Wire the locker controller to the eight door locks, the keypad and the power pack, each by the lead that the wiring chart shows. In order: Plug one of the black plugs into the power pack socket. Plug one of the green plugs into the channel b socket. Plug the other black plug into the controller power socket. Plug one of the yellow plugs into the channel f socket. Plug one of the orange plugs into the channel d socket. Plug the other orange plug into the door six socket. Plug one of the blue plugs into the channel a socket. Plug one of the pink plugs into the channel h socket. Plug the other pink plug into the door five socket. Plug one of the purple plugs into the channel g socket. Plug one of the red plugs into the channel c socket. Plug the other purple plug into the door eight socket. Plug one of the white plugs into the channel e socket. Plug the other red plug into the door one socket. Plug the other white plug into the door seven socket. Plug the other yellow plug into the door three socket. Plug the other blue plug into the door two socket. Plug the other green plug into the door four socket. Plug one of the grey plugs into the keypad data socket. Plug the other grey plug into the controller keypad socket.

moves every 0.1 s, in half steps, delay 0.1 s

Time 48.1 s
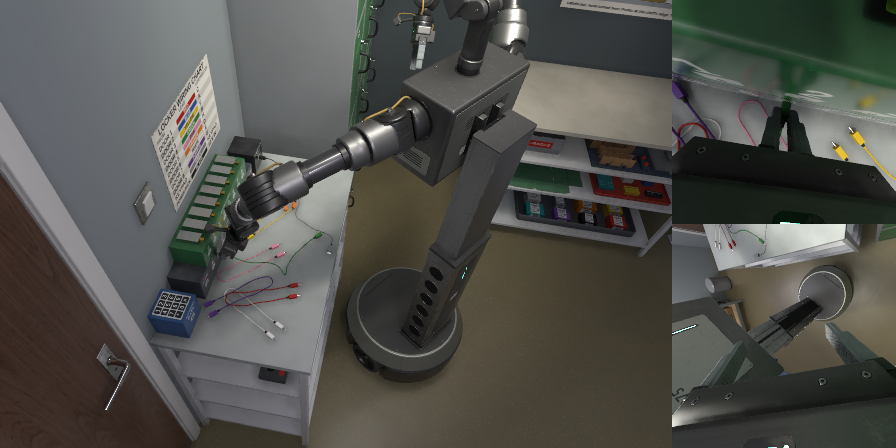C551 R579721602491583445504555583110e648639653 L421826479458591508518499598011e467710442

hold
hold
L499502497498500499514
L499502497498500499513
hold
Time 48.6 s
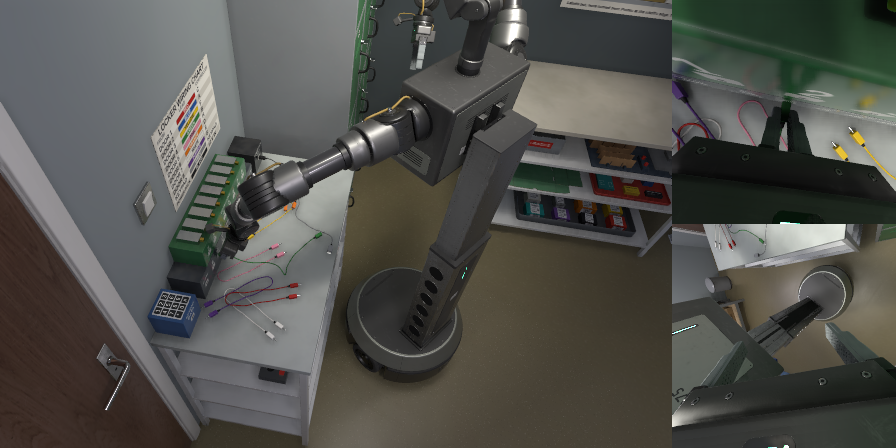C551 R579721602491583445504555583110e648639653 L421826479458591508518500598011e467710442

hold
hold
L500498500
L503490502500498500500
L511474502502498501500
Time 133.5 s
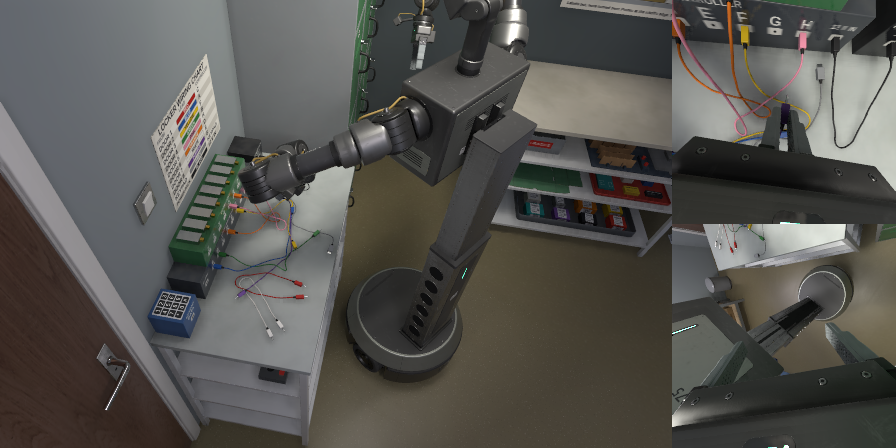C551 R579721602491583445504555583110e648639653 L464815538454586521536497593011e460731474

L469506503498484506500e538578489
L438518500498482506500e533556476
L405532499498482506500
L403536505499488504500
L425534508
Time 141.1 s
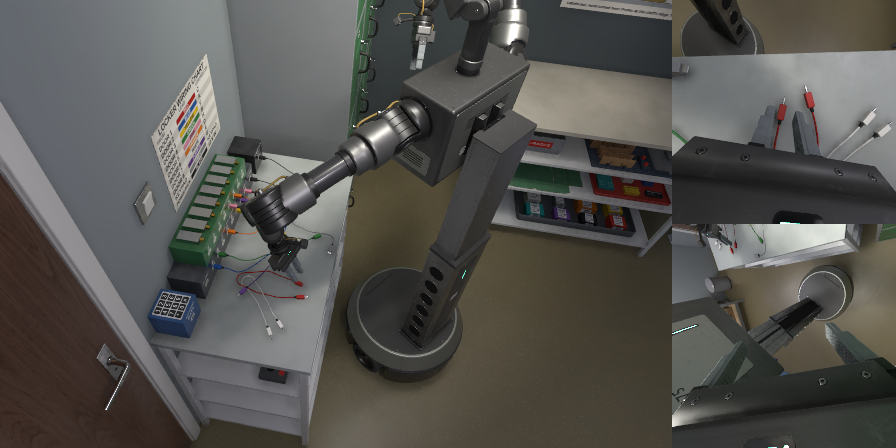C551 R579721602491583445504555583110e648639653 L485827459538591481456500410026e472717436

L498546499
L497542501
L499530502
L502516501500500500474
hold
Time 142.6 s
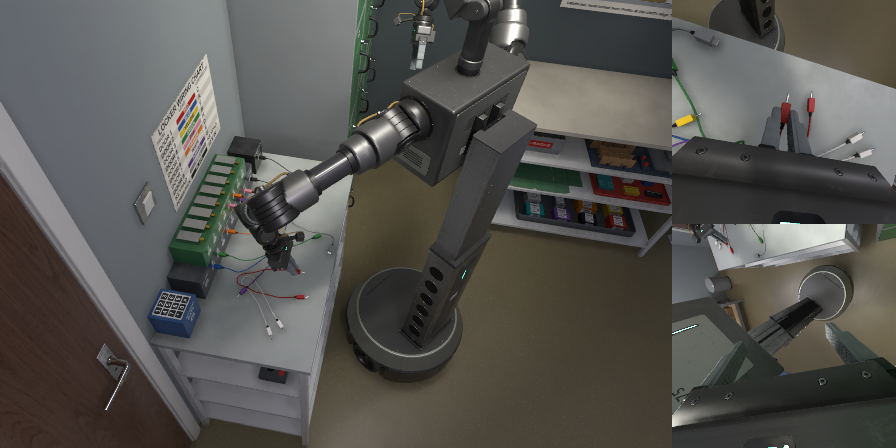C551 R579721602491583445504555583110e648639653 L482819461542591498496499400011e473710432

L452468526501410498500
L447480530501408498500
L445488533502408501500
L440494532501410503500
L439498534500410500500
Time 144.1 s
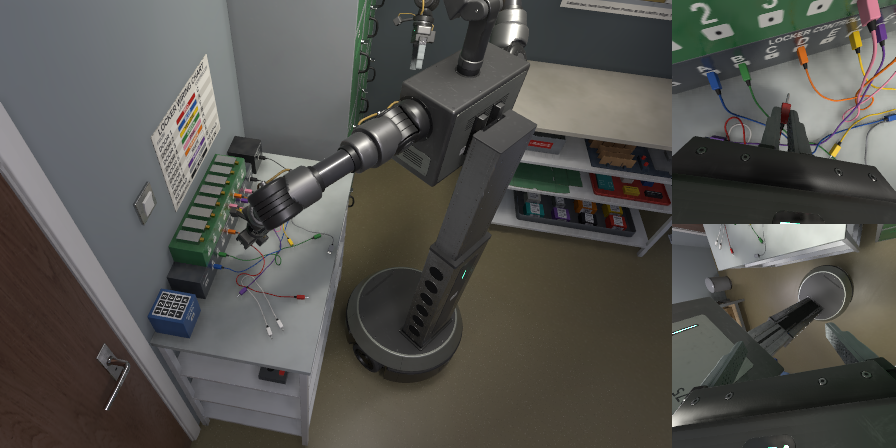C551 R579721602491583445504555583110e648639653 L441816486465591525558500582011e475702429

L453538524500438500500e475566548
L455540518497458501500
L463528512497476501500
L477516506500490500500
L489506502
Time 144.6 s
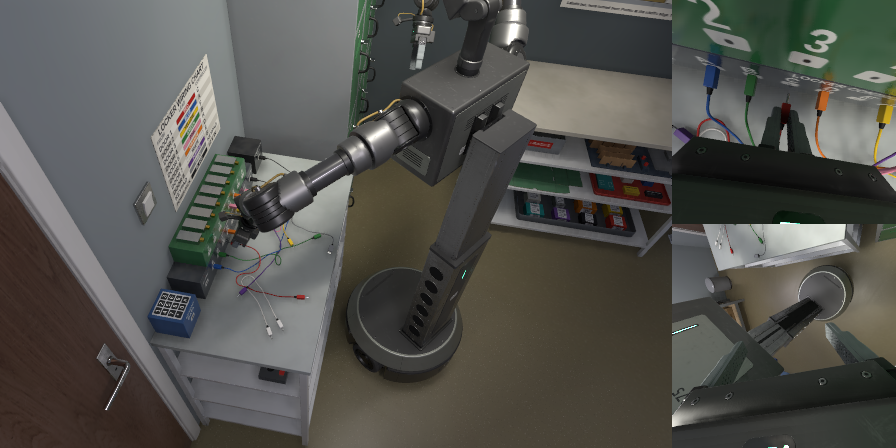C551 R579721602491583445504555583110e648639653 L429825491458591507518500598011e470718440

hold
hold
hold
hold
hold
hold
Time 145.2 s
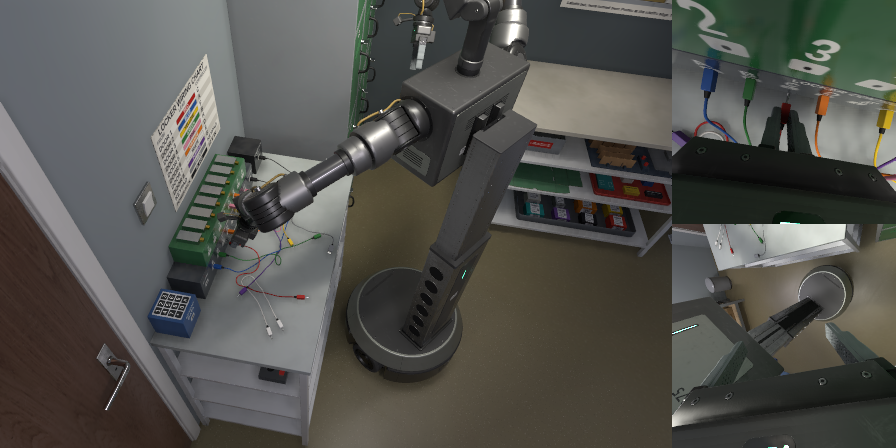C551 R579721602491583445504555583110e648639653 L428826491458591508518500598011e470719440

hold
L497500501
L492500502
L486500503
L483498503
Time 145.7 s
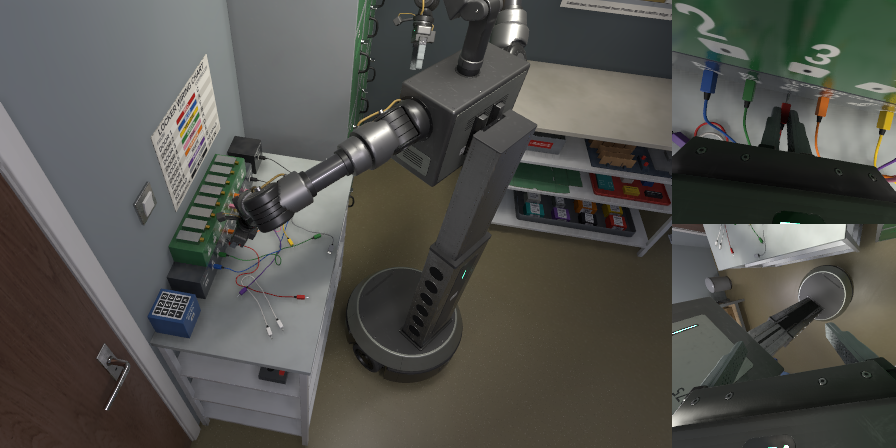C551 R579721602491583445504555583110e648639653 L427826491458591508518500598011e470719441

L481498504
L478498505
L477500506
L478500505
L478502505
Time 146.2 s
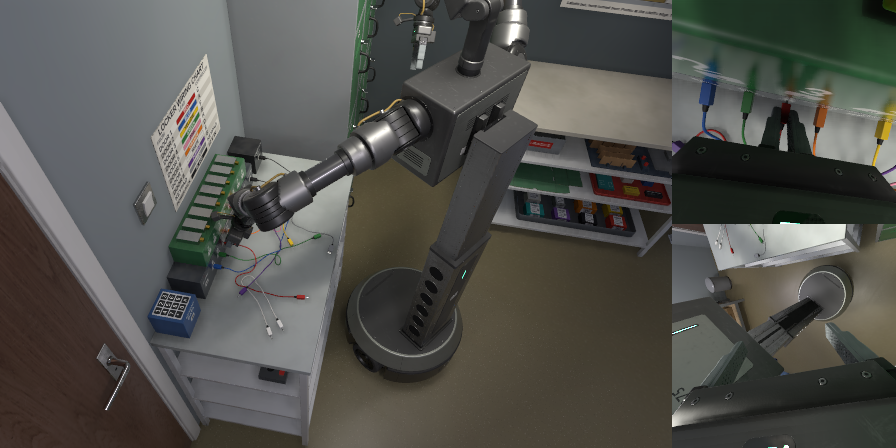C551 R580720601491583445504555583110e648639653 L424826492459591507518500598011e469720442

hold
L492502502
L500502500
L504502498
L507502497
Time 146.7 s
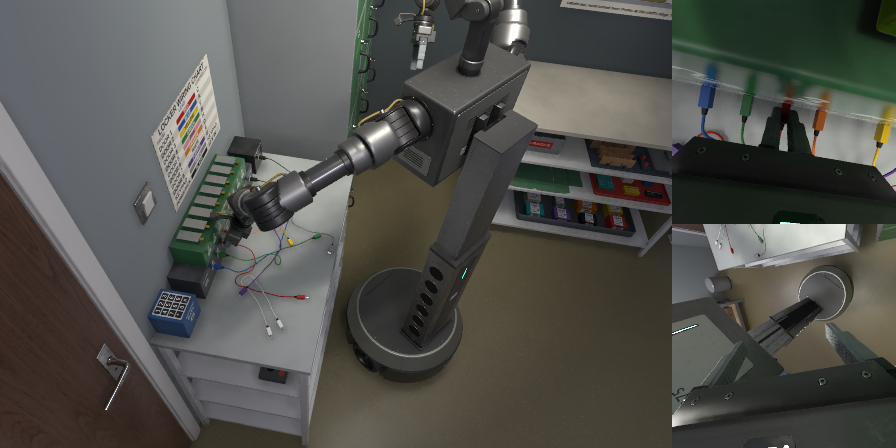C551 R579721601491583445504555583110e648639653 L423826492458591508518500598011e469720442

hold
hold
hold
hold
L506502499499500497515
hold
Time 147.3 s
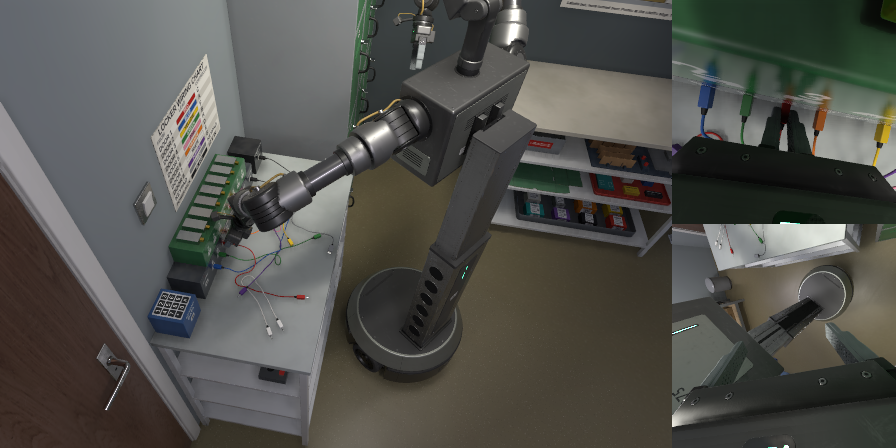C551 R579721602491583445504555583110e648639653 L423826492458590508518500598011e469720442

hold
hold
L504490498
L511474495
L516464487499494497500
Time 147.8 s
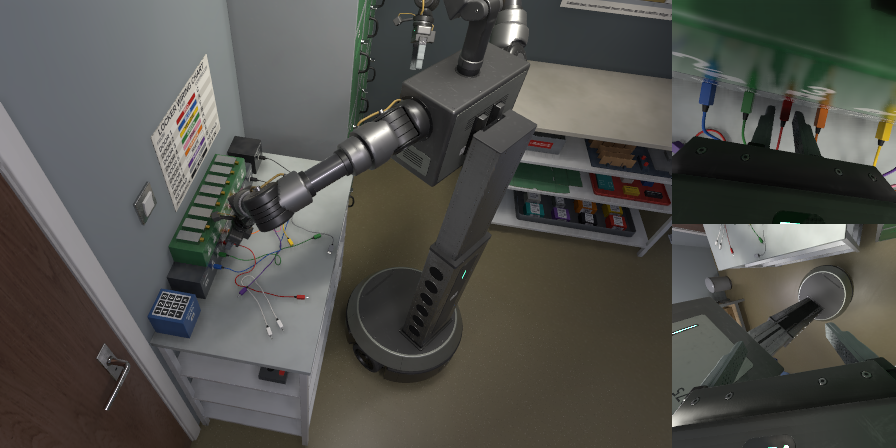C551 R579721602491583445504555583110e648639653 L424826491459591507518500598026e469719441

L521464475498484492500
L523476458498470484500
L525496437499452476500
L527508419504438469500
L531512410507430464500
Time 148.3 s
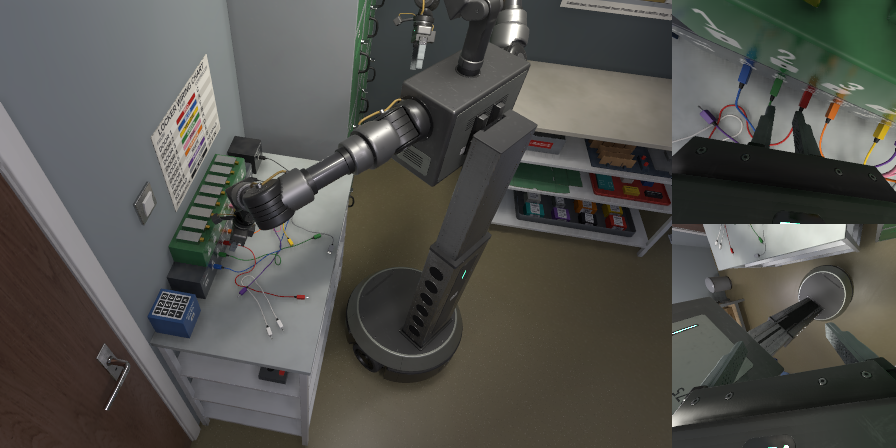C551 R579721602491583445504555583110e648639653 L430819482468595499495500600026e470713438

L527508422508438469500
L518504454507464483500
L510502481503484492500
L506502487502490494500
L505502489503490495500
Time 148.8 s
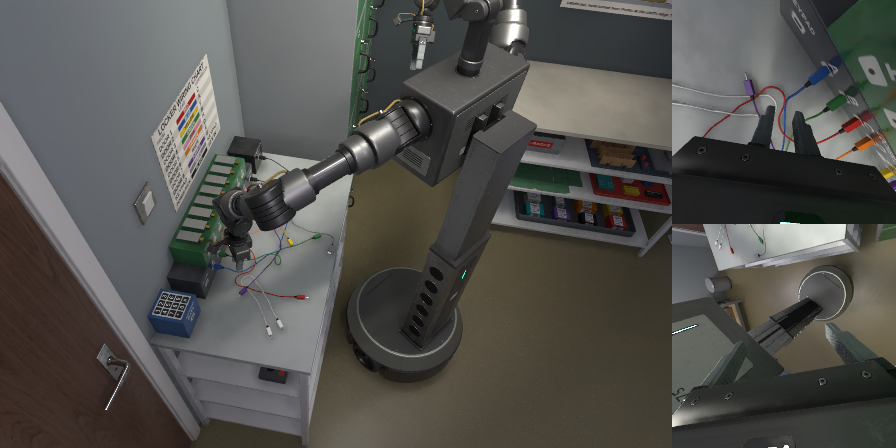C551 R579720601491583445504555583110e648639653 L435821466491599495453500588026e471710435

L503502488502490497500
L506504487503490495500
L507502486503488495500
L506502487503490495500
L505502489503490495500e507510493
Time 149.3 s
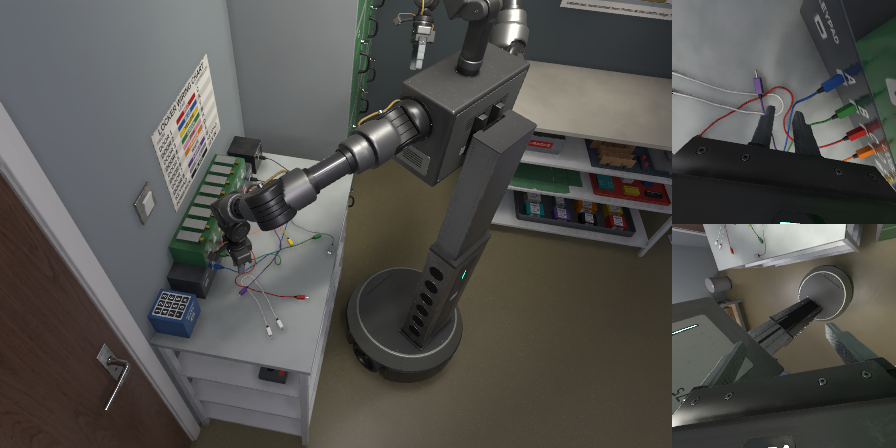C551 R579721601491583445504555583110e648639653 L437822463496600498444500583026e472709434

L505502489502490497500e514518486
L507504486503488495500e514520486
L505504484503488495500e513518487
L507504478504484493500e518518483
L511508469507478493500e524524478
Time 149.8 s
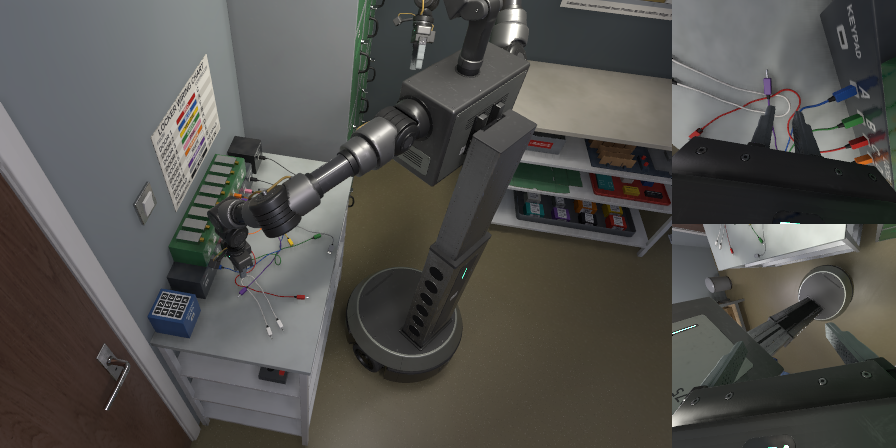C551 R579721602491583445504555583110e648639653 L438822459500600500436500577026e475712431

L511512462508474491500e526524479
L509514468507478493500e523522484
L508516481505486496500
L505514489504492498500
hold
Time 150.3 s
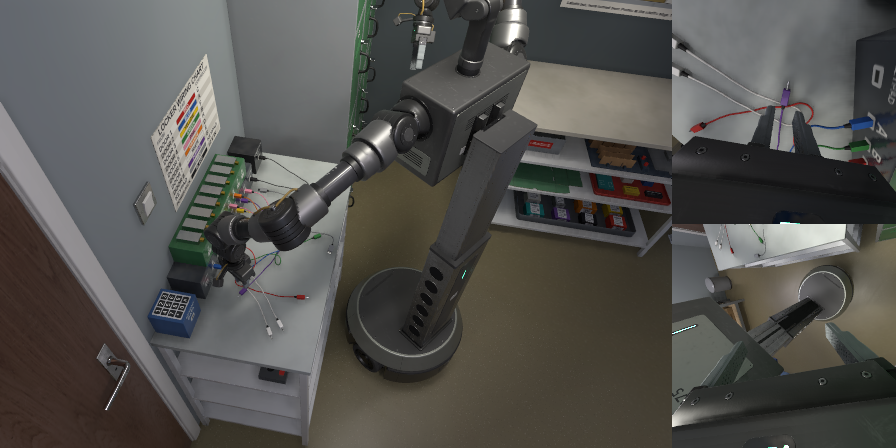C551 R579721601491583445504555583110e648639653 L441826451506600507423500564026e480718427

hold
hold
hold
hold
hold
L497516501495500504500
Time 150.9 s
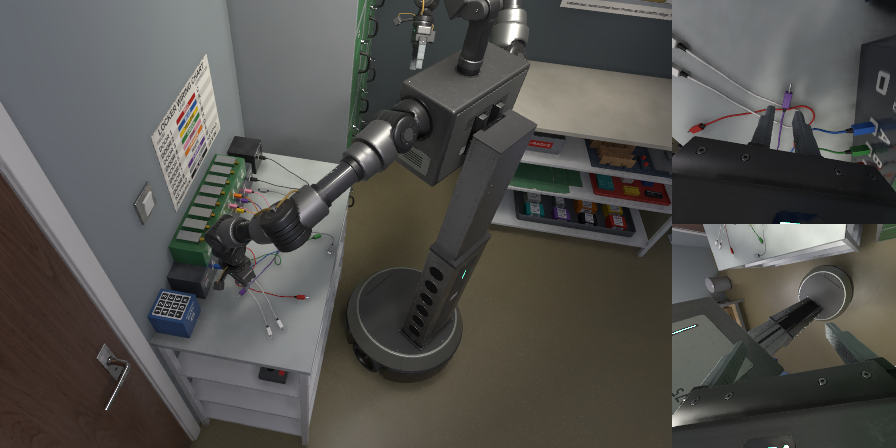C551 R579721602491583445504555583110e648639653 L441827451506599508422500563026e481719426

L496534499490500508500e514548504
L497542501491498506500e520562506
L497540501495498504500e518558509
L497530501496500502500e512542510
L499516502e507526507
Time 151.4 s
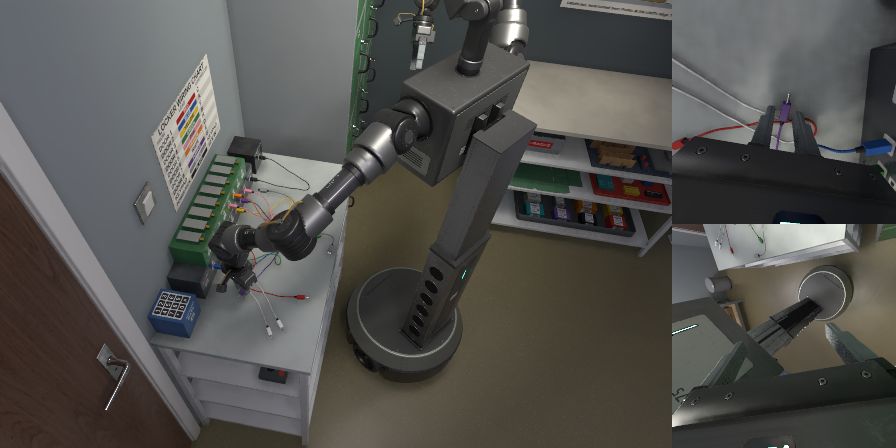C551 R579721601491583445504555583110e648639653 L440835451502600503422500562026e484730428

L500506500
hold
L500500500
L500500500500500500474
hold
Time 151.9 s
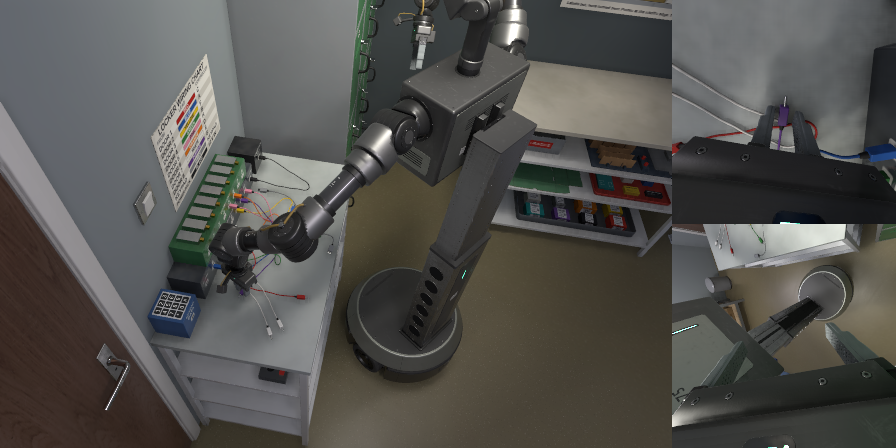C551 R579721602491583445504555583110e648639653 L440837451502600502422500562026e485734429

hold
hold
hold
hold
L504484501500506500500e506494492
L511468502500514500500e509484482
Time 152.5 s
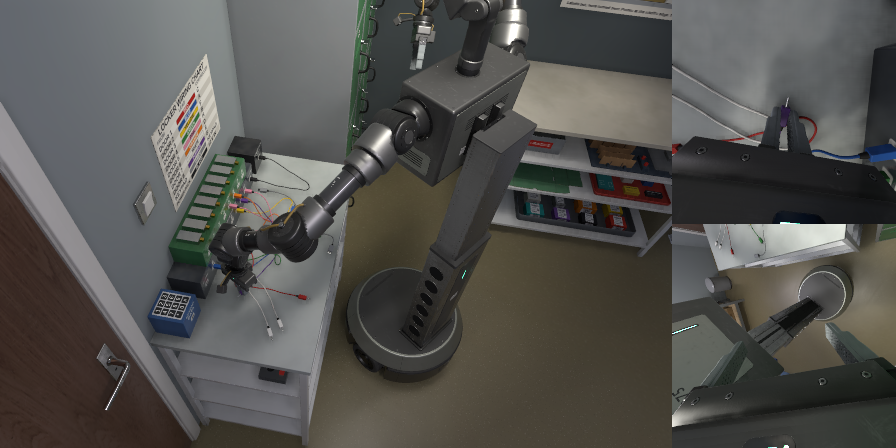C551 R579721602491583445504555583110e648639653 L440836451502600502422500563011e485734429

L527460503502530497500
L546460504506548492500
L564466511507566490500
L578472520508582488500
L579478533507592490500
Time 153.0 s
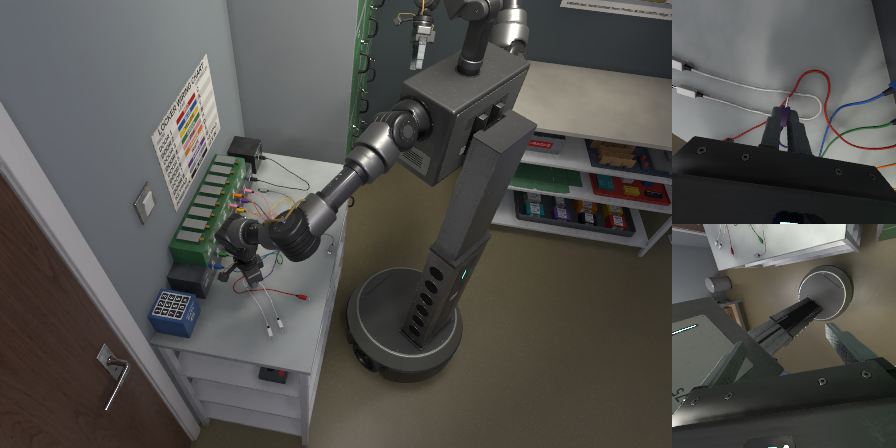C551 R579721601491583445504555583110e648639653 L451827453508600503456501590011e486723423

L574480544506594492500
L572480555506596494500
L567478561506594494500
L557474569506584494500
L545472577505574496500
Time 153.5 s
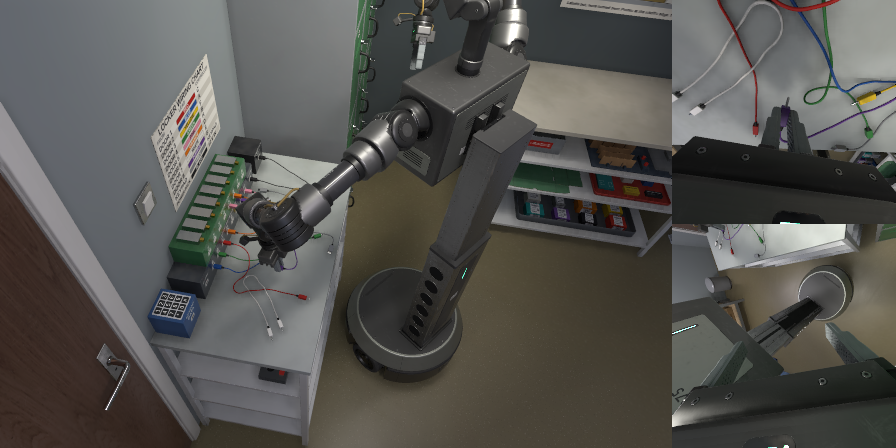C551 R579721602491583445504555583110e648639653 L471821467515599497541496591011e482715424

L533474577505560496500
L524478573505544496500
L519480570505536496500e480544544
L513478571504532498500e464518555
L506478571504524498500e454494558
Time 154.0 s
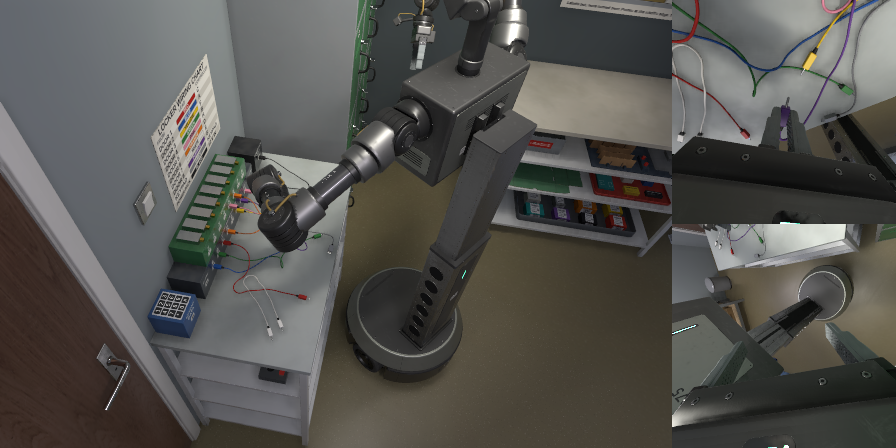C551 R579720601491583445504555583110e648639653 L479815486515599495579491561011e479728433

L503478572504516498500e452484562
L499476571504514498500e455484564
L494474578503508499500e457484570
L484470593504498501500e456482581
L477468607503488502500e458484590
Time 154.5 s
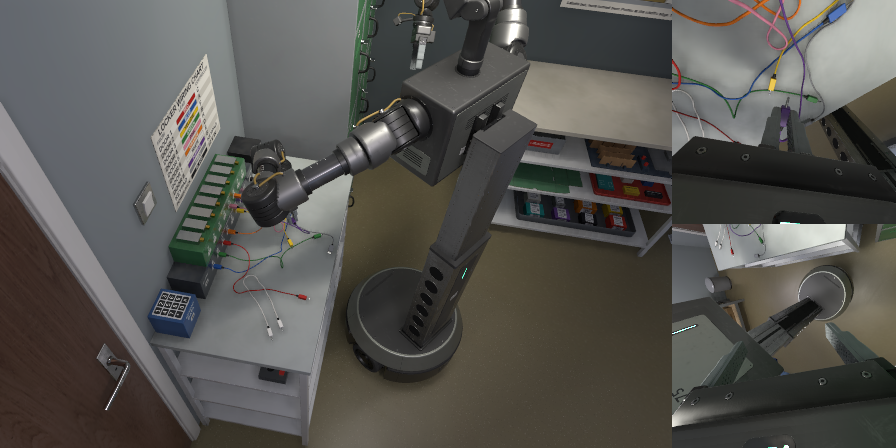C551 R579720601491583445504555583110e648639653 L478808507516599496586488550011e466725450

L472468616503476502500e462480594
L466470617503462507500e467472591
L456478610502444511500e472462587
L446486601501430517500e476456587
L432494585497422519500e482454586
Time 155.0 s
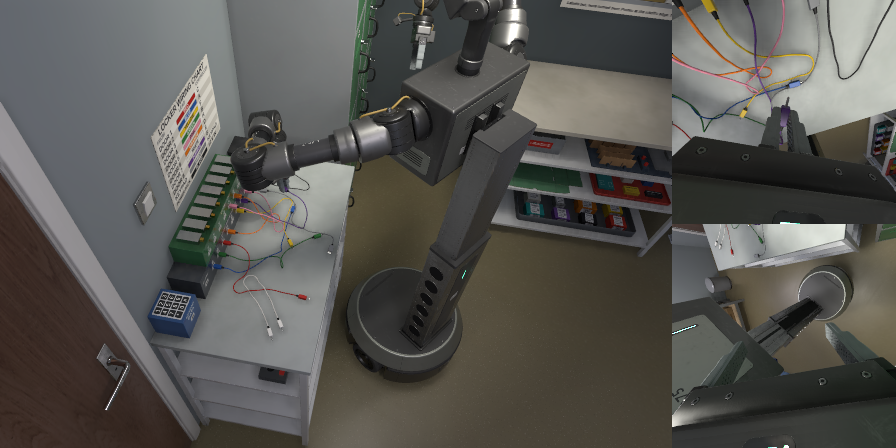C551 R579721602491583445504555583110e648639653 L469801537510599503563492577011e456719475

L423500566495424518500e489460579
L413508548496446514500e496478564
L414516532497470508500
L424522517
L440524508
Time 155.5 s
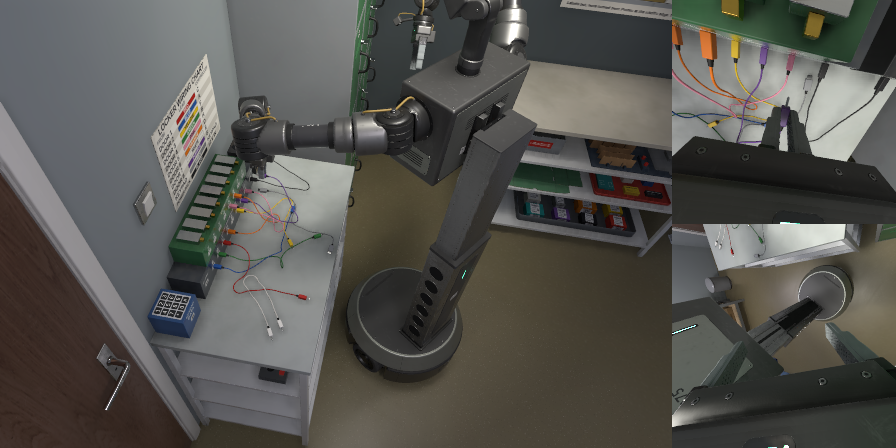C551 R579721602491583445504555583110e648639653 L447803551497600500518500598011e454711495

L459518504502500501500
L481510504
L494506501
hold
hold
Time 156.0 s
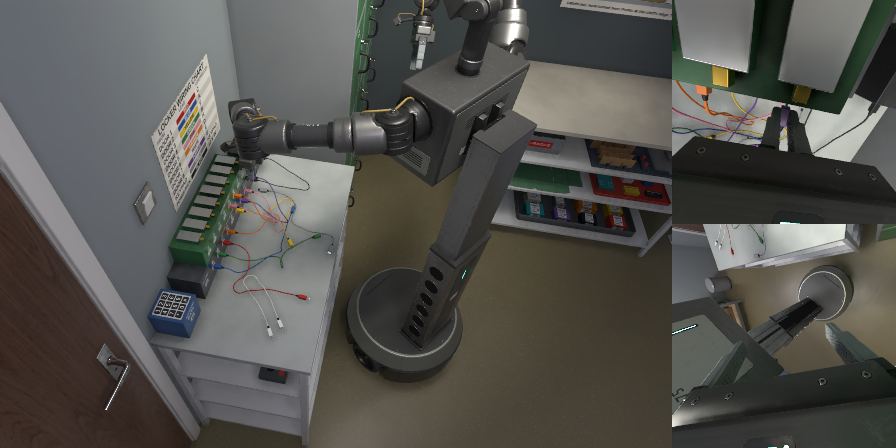C551 R579721602491583445504555583110e648639653 L439807553497600501518500598011e454713498

hold
hold
hold
hold
L494496501
L489496502
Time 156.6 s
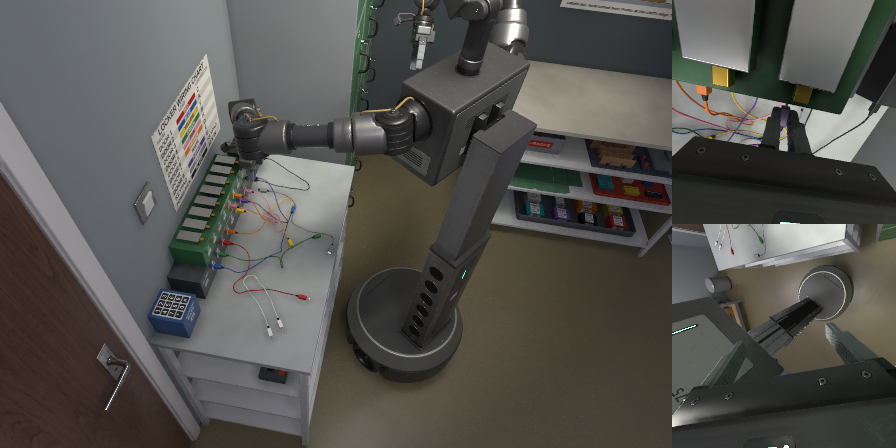C551 R579721602491583445504555583110e648639653 L439807552497600501518500598011e454713498

L483498503
L482500502
L478500505
L472500506
L468504505
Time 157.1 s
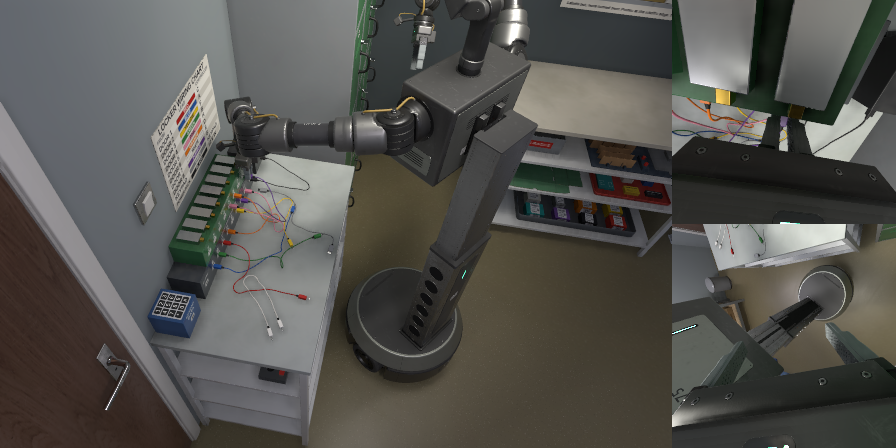C551 R580720601491583445504555583110e648639653 L435806553498600501518500598011e455713500

L472504506
L475504505
L481502504
L489502502
L497502501
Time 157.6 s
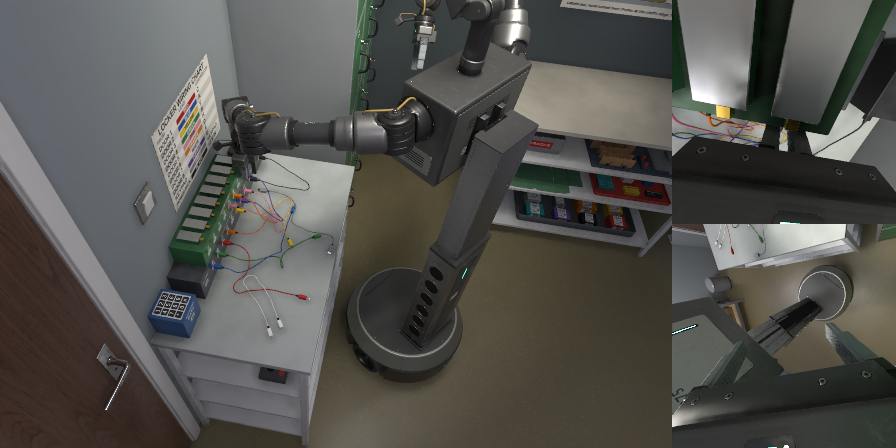C551 R580720601491583445504555583110e648639653 L433806553498600500518500598011e455713502

L503502499
L506502499
L506502499500500500500
hold
hold
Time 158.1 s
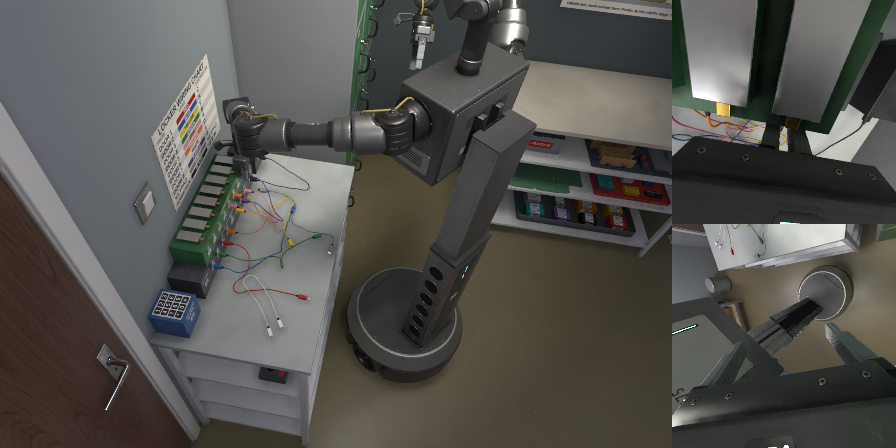C551 R579721602491583445504555583110e648639653 L433806553496600501518500598011e455713500

hold
L506500499499500497515
hold
hold
hold
L503498499
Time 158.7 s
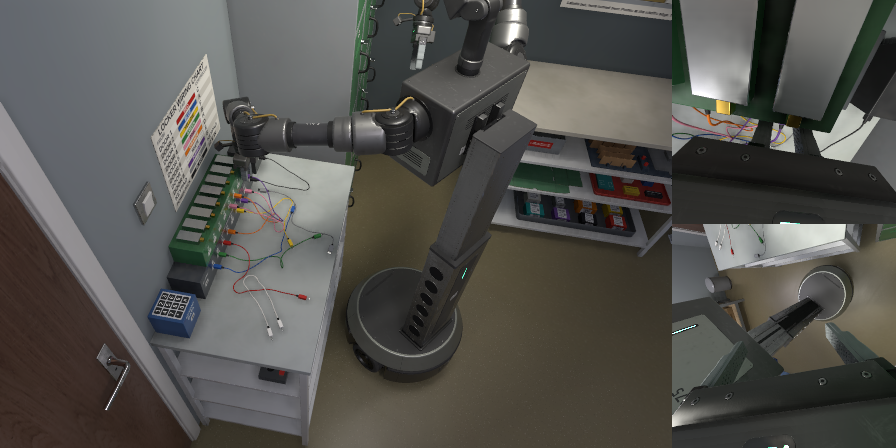C551 R579721602491583445504555583110e648639653 L434806553497600501518500598026e455713500

L508486496499504502500
L517474485501510503500
L531470463501526503500
L544476438502544504500e495476417
L552492417503562507500e500480395
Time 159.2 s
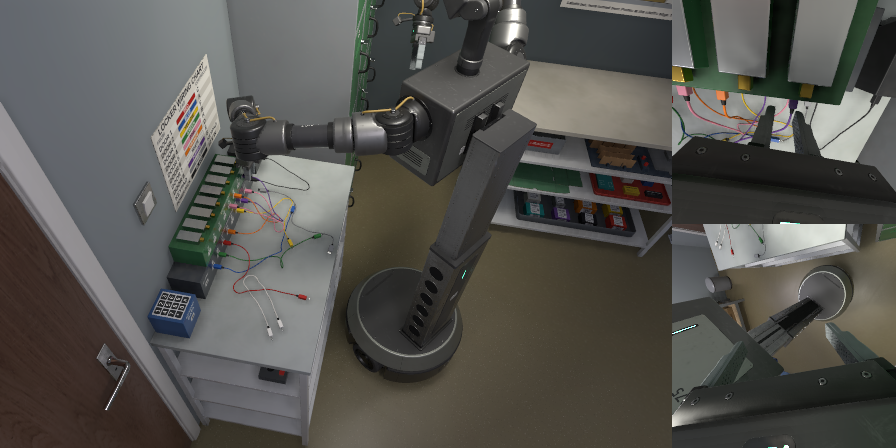C551 R579721602491583445504555583110e648639653 L439801548495600501532500595026e454710494

L554506407504574508500e508488386
L551514402507582507500
L544516400508586506500
L533522399509590504500
L522522402512590503500
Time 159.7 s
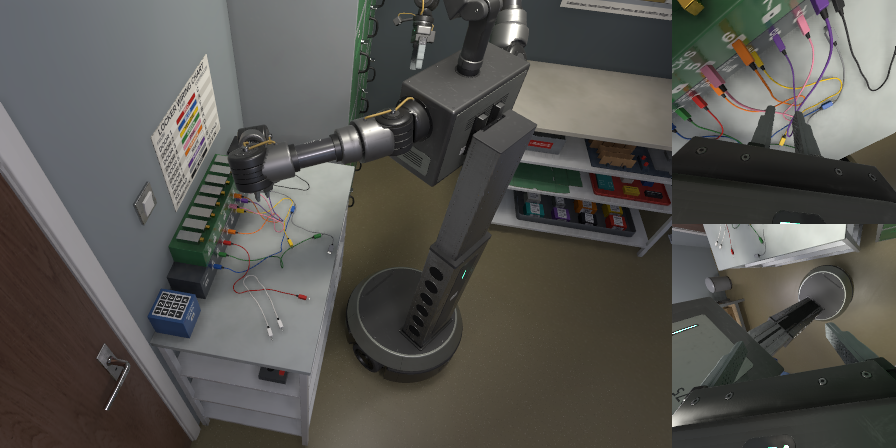C551 R579721602491583445504555583110e648639653 L452803522493599513587500549026e457707462

L515520405513590502500
L511516407512590500500
L510514408511592498500
L510514413512592496500
L507512413511592495500
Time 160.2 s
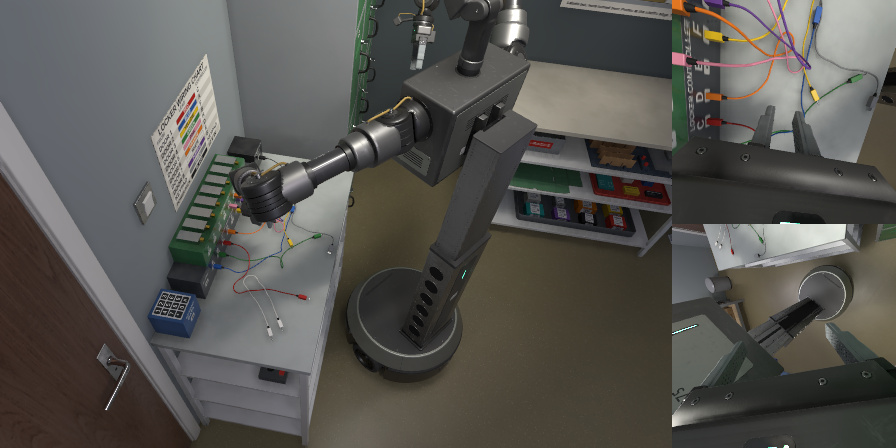C551 R579720601491583445504555583110e648639653 L456808496509597524594499466026e470704436

L506510411509592494500
L513508408508592491500
L518508407507590490500
L522508409505592489500
L523510410503592488500
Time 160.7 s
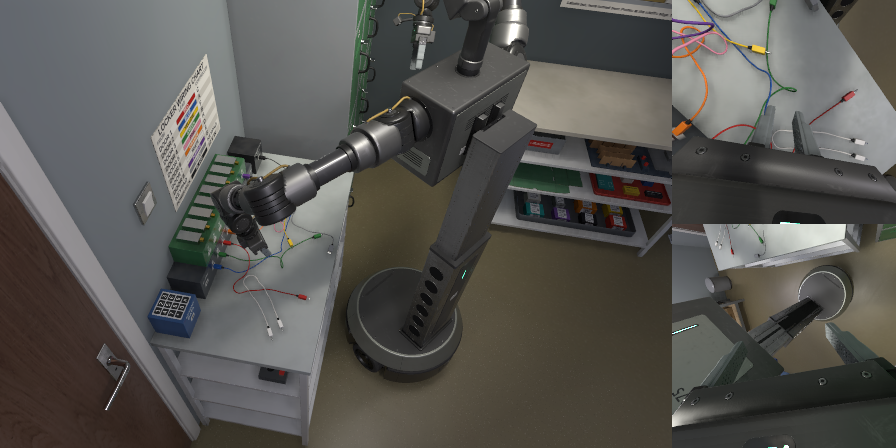C551 R579721601491583445504555583110e648639653 L459811471534593513537500407026e472703433

L524514406499592487500
L523516403498592489500e484508521
L526520399496592488500
L523522403493592488500
L525530404491588492500
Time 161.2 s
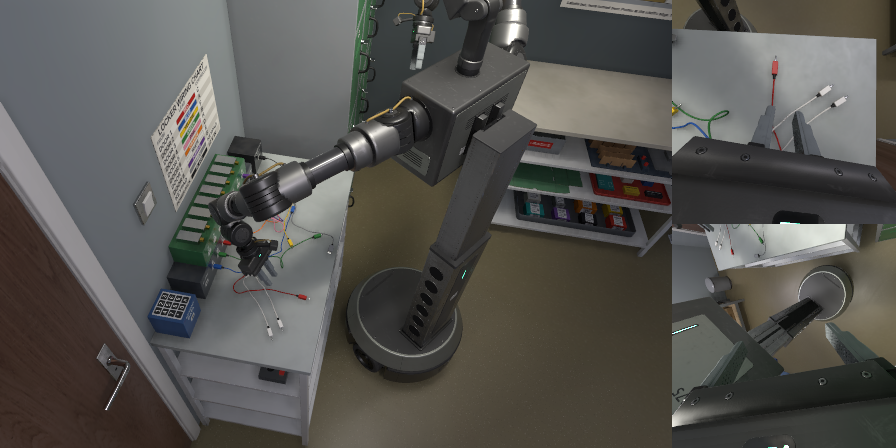C551 R579721602491583445504555583110e648639653 L466815445542588479454501411026e469706438

L523536410493582493500
L520536422493568496500
L516532439492552497500
L510526459496534499500
L505520474498520499500
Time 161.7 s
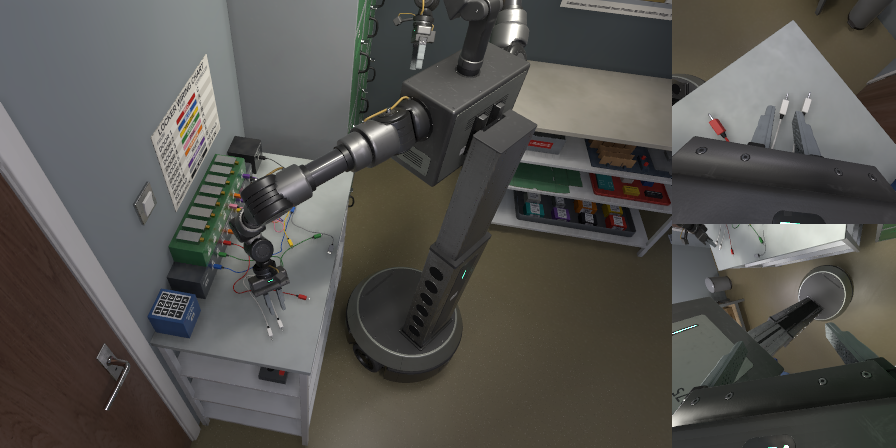C551 R579720601491583445504555583110e648639653 L471824425524584451410500456026e469710438

L503512488
L502504497500502500500
L500500500
hold
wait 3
L502516501500498500500
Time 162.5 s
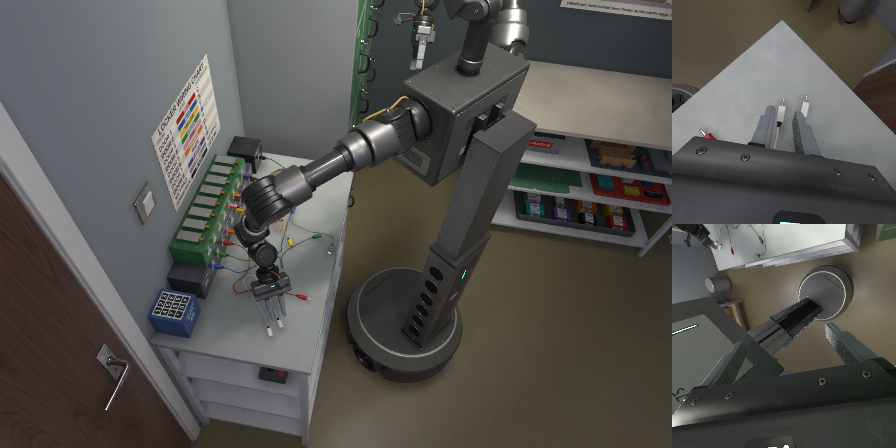C551 R579721602491583445504555583110e648639653 L472826422521584450408500461026e469711439

L503534499500496500500
L503542499
L500540500
L500528500
L501514498499498502474
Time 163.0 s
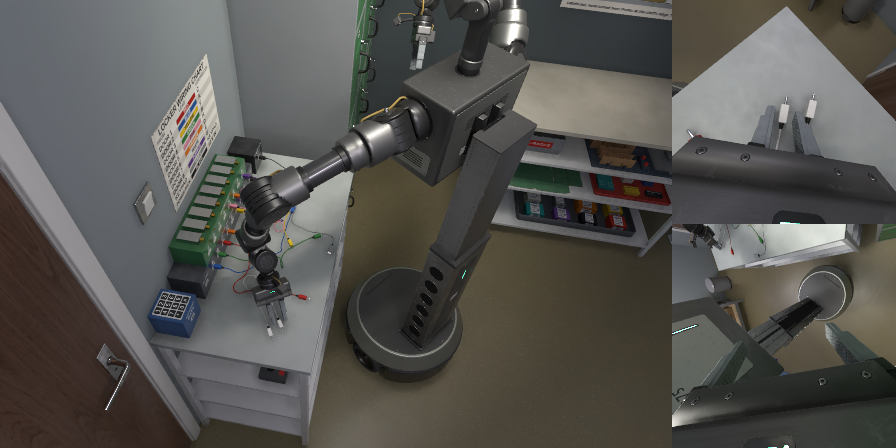C551 R579721602491583445504555583110e648639653 L472835422523584450409500460026e467717444

L503506499
L500502500502500501500
hold
hold
hold
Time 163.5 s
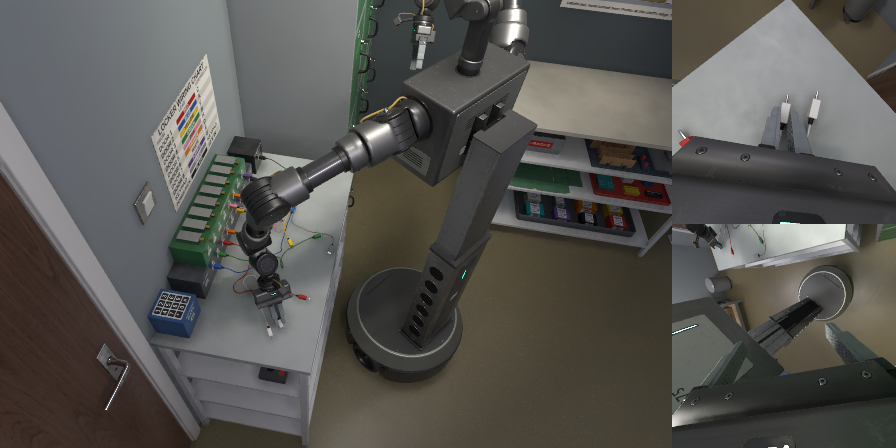C551 R579721602491583445504555583110e648639653 L472837422522584450409500459011e467719445

L500496500
L502482501500496500500
L498464506500490500500
L491450525500468500500
L484446542498442499500
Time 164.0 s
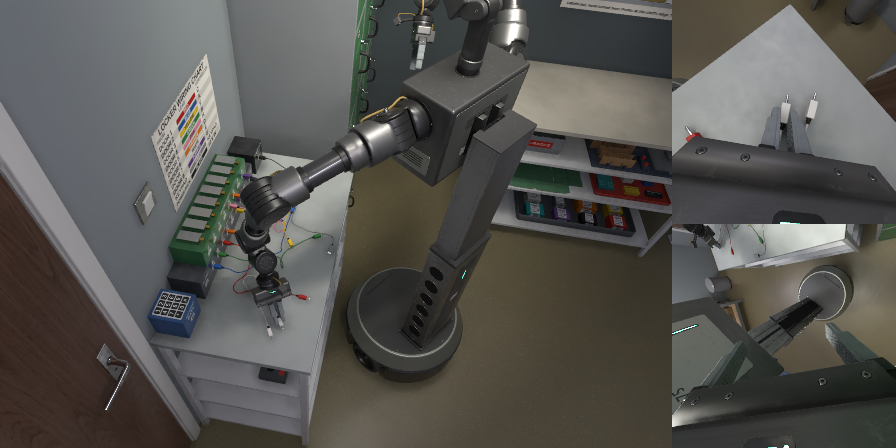C551 R579721602491583445504555583110e648639653 L472833423524584451410500456011e468716442

L476450554498422499500
L475458560500410500500
L476464558501406498500
L478464552501406498500
L478462555500406500500
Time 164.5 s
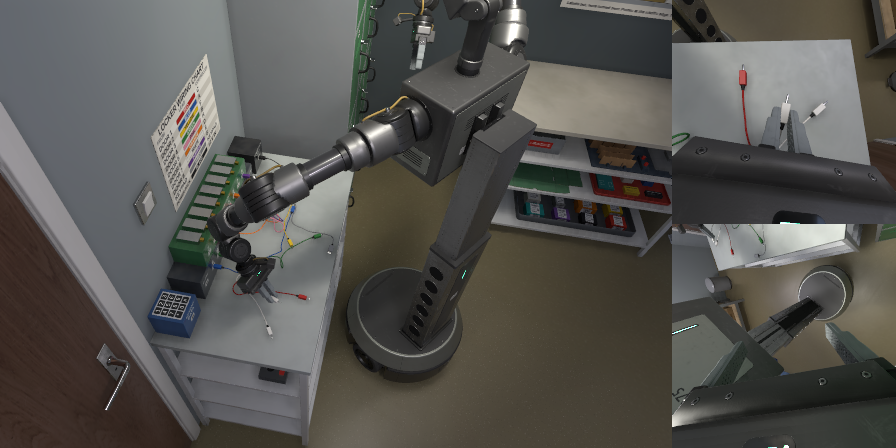C551 R579721602491583445504555583110e648639653 L466820436550584478461500408011e467712442

L480460556500406500500
L481462554500406500500
L481464554502406501500
L479462553502406501500
L480462552502406501500
